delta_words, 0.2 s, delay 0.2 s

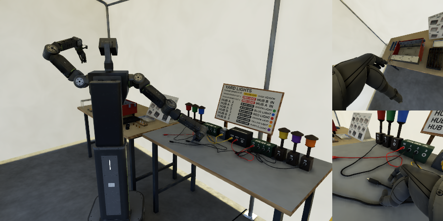R 207 730 1628, -49 84 25, 46 0 89, 15, tips 14 20 90, 15 59 91, 5 36 63, -8 34 55, -18 32 50. L -744 142 2051, 0 100 0, 6 0 -100, 81, tips 13 10 103, 18 -89 104, 3 -90 105, -11 -90 102, -24 -88 86. Base. Camera 1570, 0 28 96, 100 0 0

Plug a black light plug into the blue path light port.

R left 13 away 12 ccw 1 open 1t500500500m500500500r500500499l500500500 L right 0 B500500500
